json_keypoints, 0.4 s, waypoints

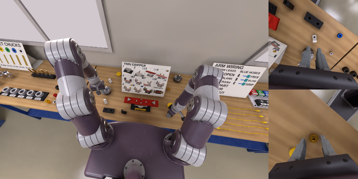R 328 -256 34, 1 0 -100, -71 70 0, 46. L 371 329 182, 0 0 -100, -36 93 0, 19. Base. Head 8 57. Camera 12 10 853, 54 8 -84, 14 -99 0
{"right": {"points": [327.3, -256.1, 154.5, 351.5, -279.3, 34.6, 304.5, -233.2, 34.3]}, "left": {"points": [370.5, 328.7, 302.5, 363.6, 346.9, 182.4, 377.8, 310.1, 182.5]}, "base": [0.0, 0.0, 0.000], "head": [0.145, 0.998]}

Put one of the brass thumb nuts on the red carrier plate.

{"right": {"points": [327.1, -255.5, 135.7, 350.9, -278.6, 15.8, 303.9, -232.5, 15.7]}, "left": {"points": [370.6, 328.9, 302.4, 363.5, 347.1, 182.4, 377.8, 310.3, 182.5]}, "base": [0.1, 0.0, 0.000]}
